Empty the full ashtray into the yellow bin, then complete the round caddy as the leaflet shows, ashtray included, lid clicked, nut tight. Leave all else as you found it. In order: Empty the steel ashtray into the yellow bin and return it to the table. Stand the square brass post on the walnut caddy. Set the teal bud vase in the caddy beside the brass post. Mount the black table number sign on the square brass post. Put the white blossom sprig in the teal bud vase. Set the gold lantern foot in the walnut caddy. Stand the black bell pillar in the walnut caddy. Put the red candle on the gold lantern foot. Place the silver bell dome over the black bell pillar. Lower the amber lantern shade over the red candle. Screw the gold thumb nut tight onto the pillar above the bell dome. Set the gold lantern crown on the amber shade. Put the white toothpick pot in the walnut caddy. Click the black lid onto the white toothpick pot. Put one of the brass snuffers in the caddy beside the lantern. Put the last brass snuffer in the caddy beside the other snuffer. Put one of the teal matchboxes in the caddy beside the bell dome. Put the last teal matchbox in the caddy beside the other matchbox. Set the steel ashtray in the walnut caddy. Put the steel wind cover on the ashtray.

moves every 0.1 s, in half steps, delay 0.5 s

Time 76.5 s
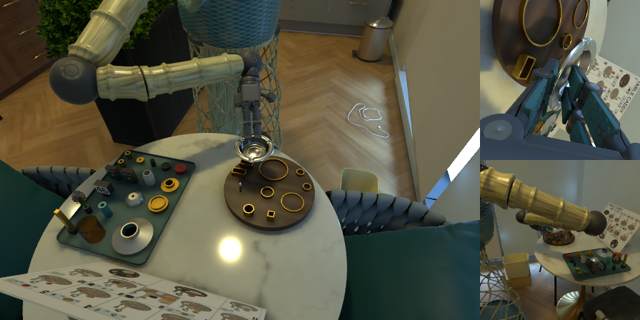C546 R505640411503558419503418442016e394590409

R459498464500508500500
R446498451500510500500
R435498440498514500500e434474522
R428500435498516500500e429474528
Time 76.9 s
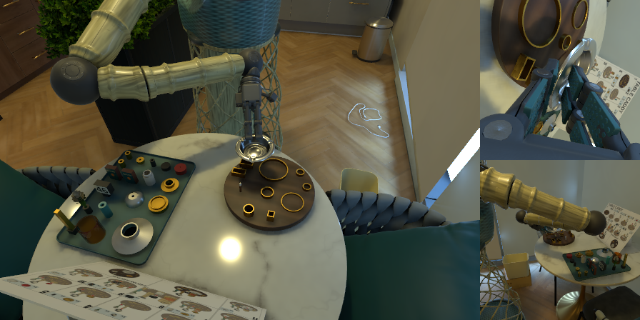C546 R506640411503558419503418442016e394590409

R424500433500516500500e431472530
R424498431500516500500e435470528
R424500431500516500500e441472529
R427508437500514502500e449476527
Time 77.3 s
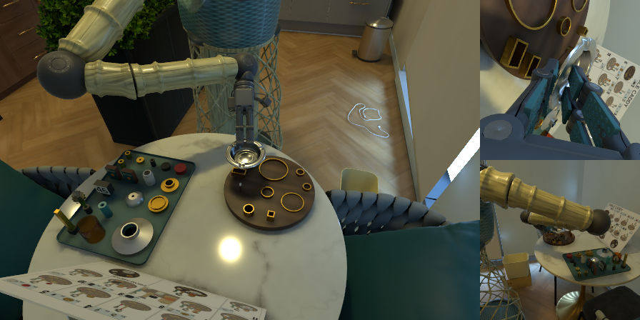C546 R496639402498558419499419442016e383585412

R442526450498512502500
R461542466498508500500
R482542482
R495532493
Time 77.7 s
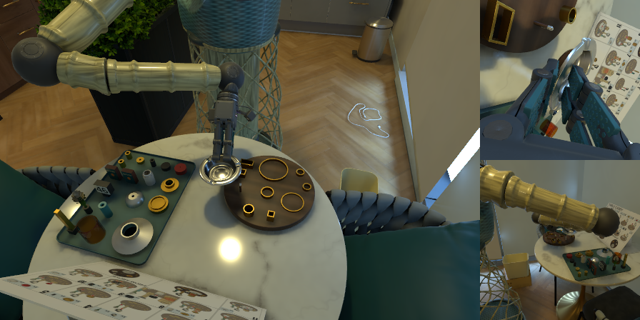C546 R479640387488558419492418443016e369579419

R500516500
R502504502
hold
hold
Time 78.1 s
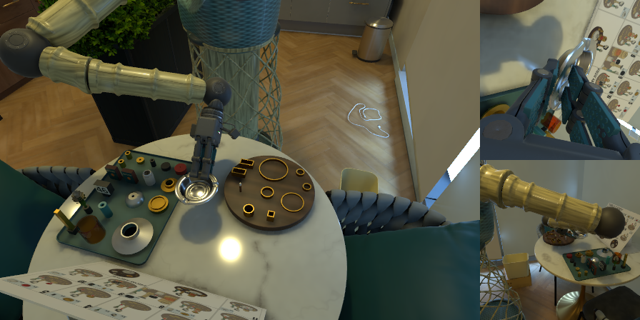C546 R468646377481557420488418444016e364578422

R502512500
R500526500500502500500
R500542502e508524503
R500550502e508526505
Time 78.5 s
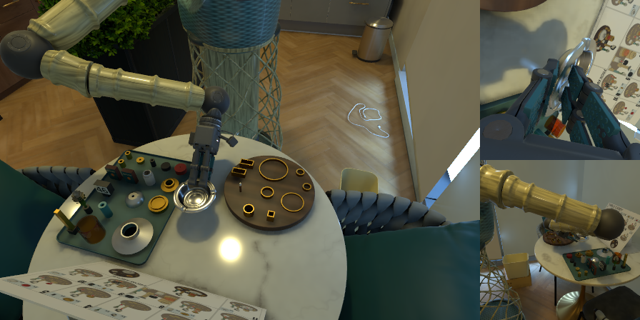C546 R468650376482557420488418444016e364579422

R500544502e506522505
R500534500
R500526500
R502520502
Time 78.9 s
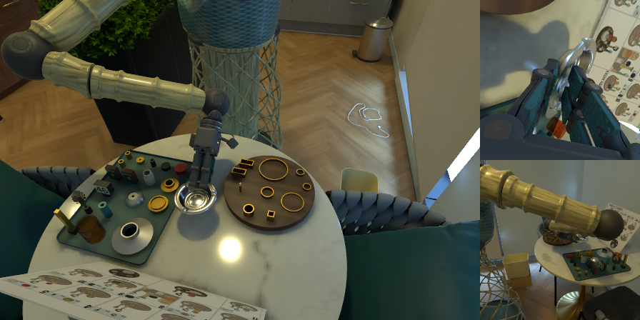C546 R468653376481557420487418444016e365582423

hold
R500502500500500500510
R500500500502500498508
hold
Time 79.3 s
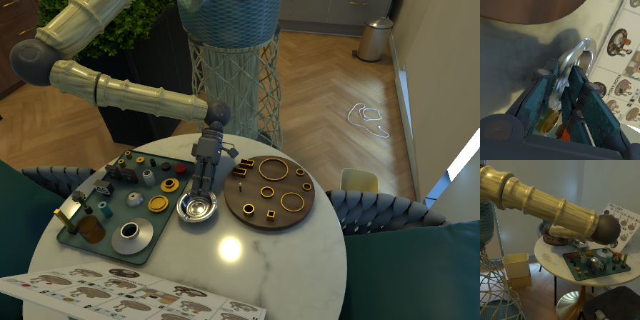C546 R467662376481557420487418444016e366585423

R500502500
R500500502
R503494512
R506484525
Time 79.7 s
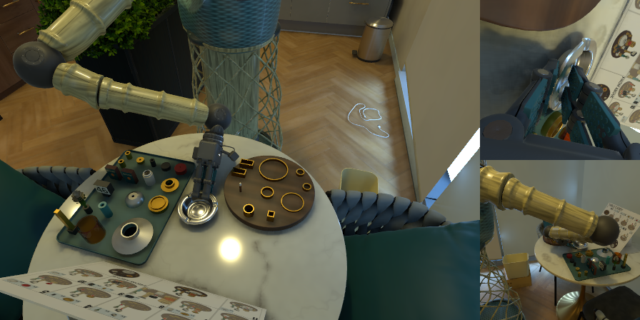C546 R468664377481557420487418444021e367586423

R509470535
R510458539
R509444533e496488498
R500432520502500500500e488478501
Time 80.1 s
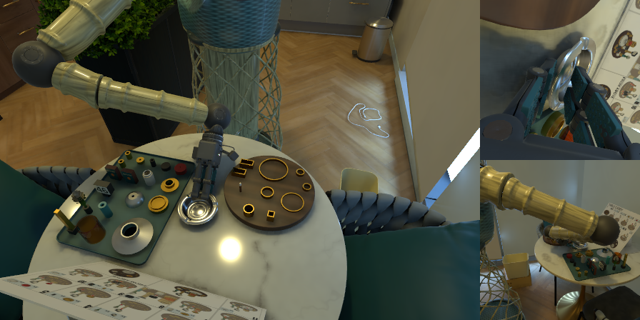C546 R468664377481558421487418444024e367586423

R478424500508502499500e465458511
R453424484514502497500e439438527
R428442471520502496500e419430547
R413464466525502494500e414430560
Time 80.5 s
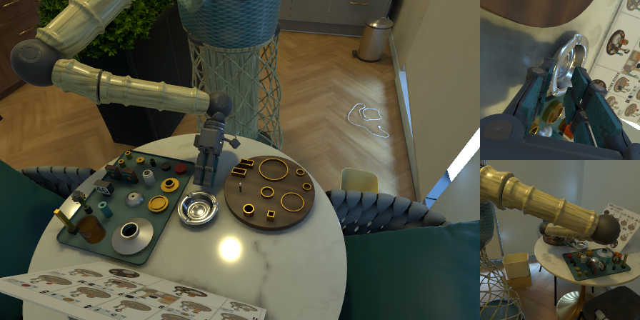C546 R469655385482558421487419444024e366584423

R403482461527502492500e413438572
R401494461529502493500e425446571
R401500463529502493500e435456570
R401500461529502493500
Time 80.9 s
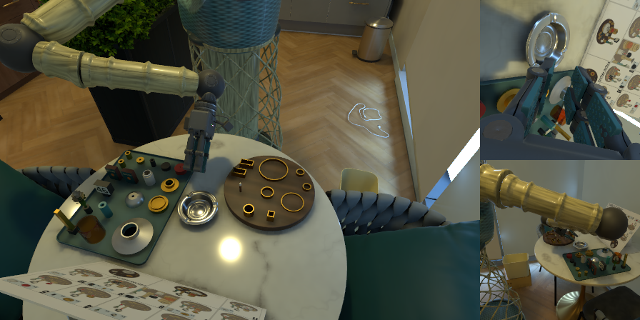C546 R463641384482564425485423438024e359576426

R399500463529504493500
R401498463529504493500
R403500463529502493500
R405500463527502492500
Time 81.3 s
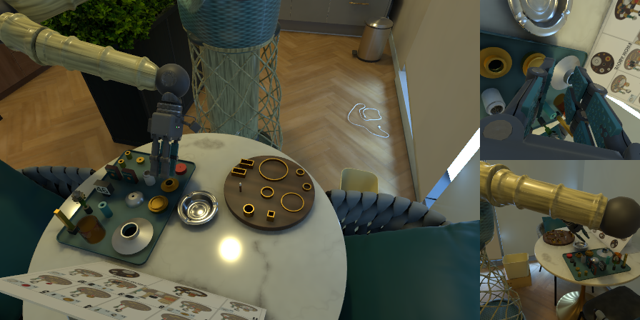C546 R439638374485581443480441422024e338560444

R403500463527502492500
R403500461529502493500e488494519
R405498461529502493500e495498508
R405500463529504493500e500500500
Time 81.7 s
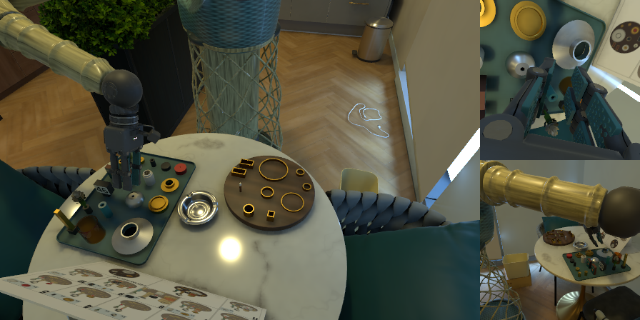C546 R417639366489592462475460411024e329553455

R415500466525504492500
R426500473521502494500
R446498479514500497500
R465498487510500499500
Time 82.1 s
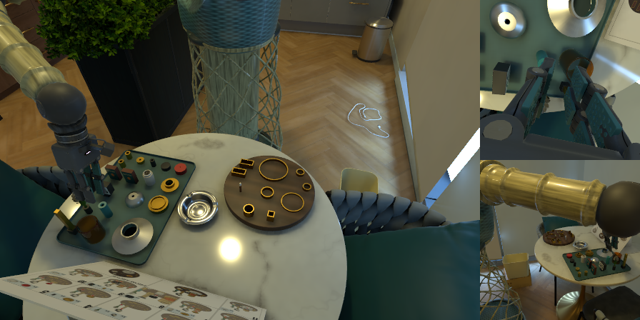C546 R396639358494598482472482406024e327551459

R484498495
hold
hold
hold
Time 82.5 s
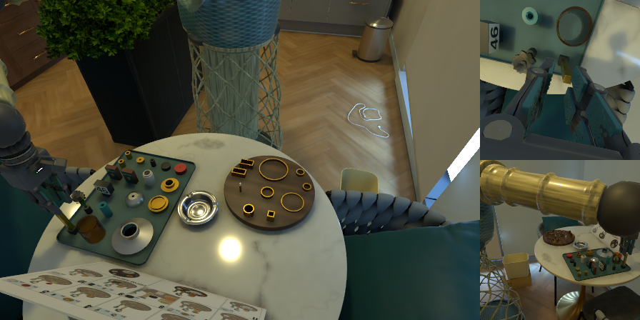C546 R380639351500600498470498405024e328551457

hold
hold
hold
R502498502
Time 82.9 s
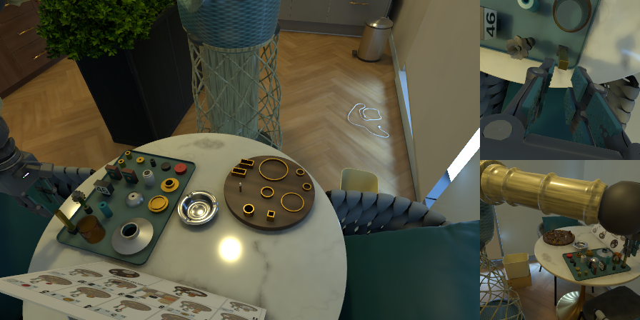C546 R377639351500600501470500405024e328551456

hold
hold
hold
R500510500
R502522500500498500500
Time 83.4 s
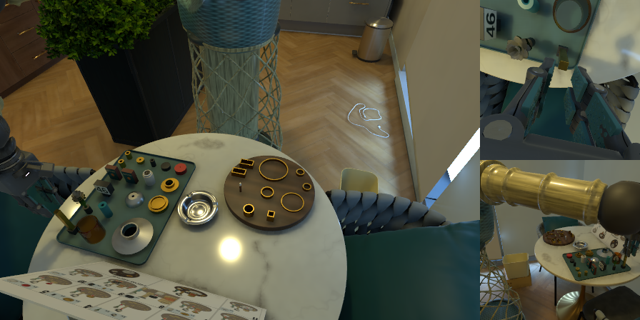C546 R377639351500600500470500405024e328551456

R504534500500496500500
R504540500500494500500
R502536502
R502524502
R502510500
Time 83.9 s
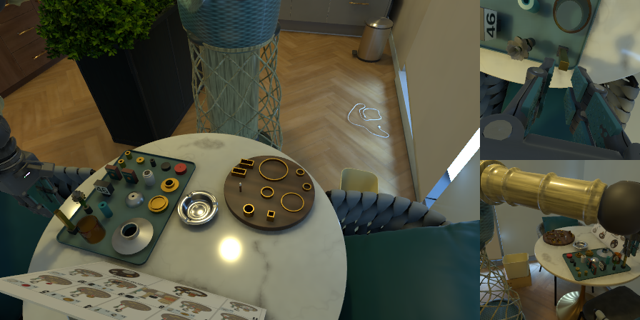C546 R377640351500600500470500405024e329551456

R500502500
hold
R500498500500500500483
R502498500
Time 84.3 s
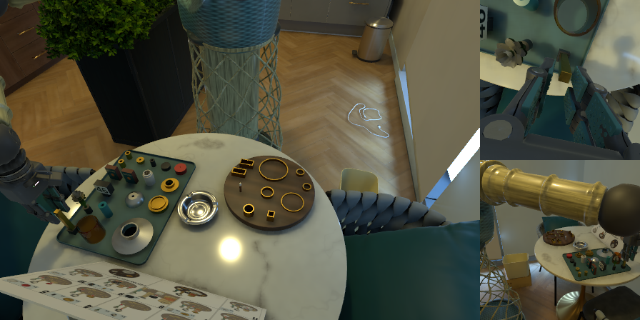C546 R378648351500600501473501404024e330553454

hold
hold
hold
hold
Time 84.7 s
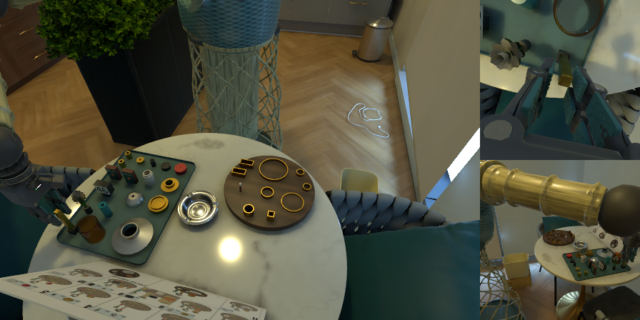C546 R378649351500600500473500404024e330553454

R502496502
R502482502
R500464500
R502442500
R508426501
R528420503
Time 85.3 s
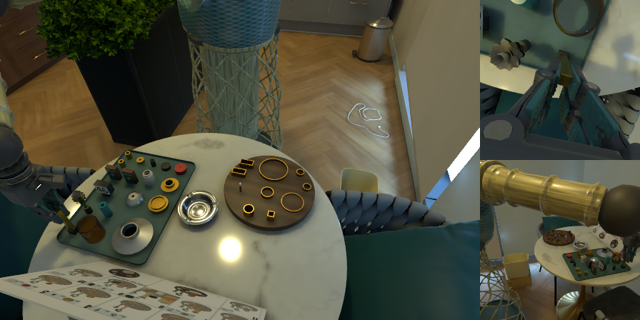C546 R378649351500600501473500404011e330553454

R552422503e505492490
R580448503e514498475
R600474503e524504462
R608492504e528506456
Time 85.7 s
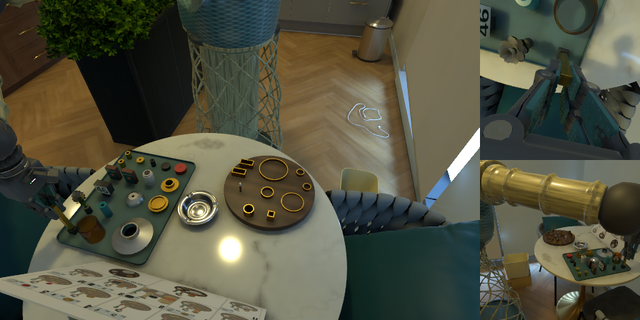C546 R378640351500600500473500404011e328550456

R608502506e532508453
R608506504e537510449
R608508504e539512449
R606508504
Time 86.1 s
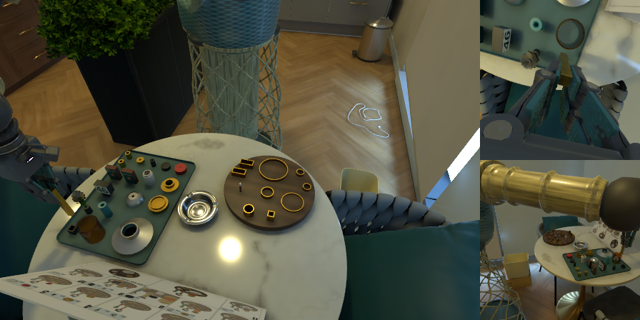C546 R391627351500600500473500404011e331549452

R608506504
R608506504
R608506504e553516447
R606506504
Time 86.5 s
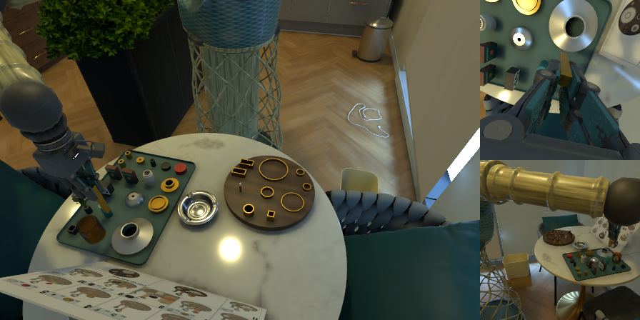C546 R414628352499600501473500404011e339551441

R606508504
R608506504
R608506506e565514450
R606506506e567514452
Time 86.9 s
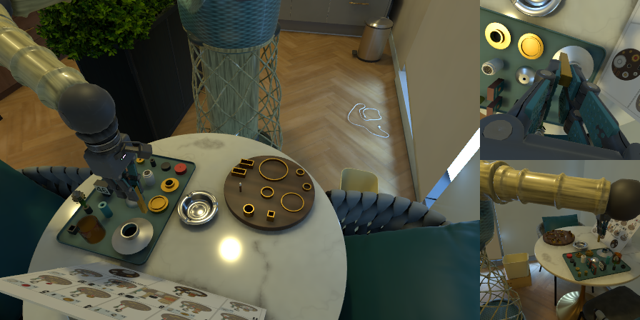C546 R437629353499600501473500404011e349553429

R604506504e573514452
R606506504e574510455
R608508506500502500500e578514457
R608508506
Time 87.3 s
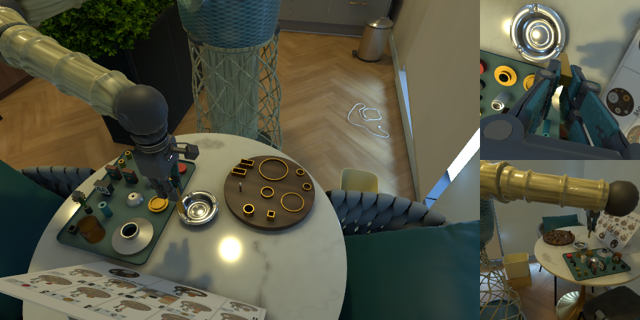C546 R460631353499600501473500404011e363556417

R604506504
R596504503
R580504503e564510476
R560502504e548512484
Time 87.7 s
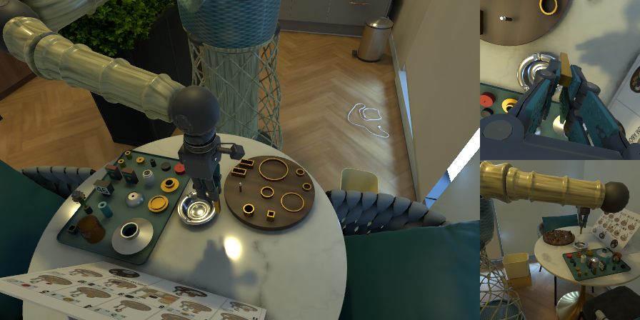C546 R483633354499600501473501404011e380558407

R538502502
R520500502
hold
hold
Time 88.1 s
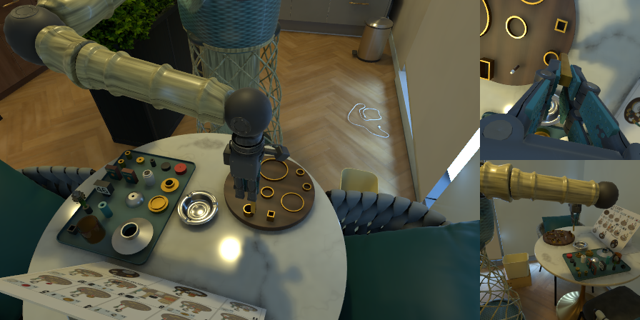C546 R505634355499600501472501404011e397560400

hold
hold
R498502500505498494500
R494506499507498489500
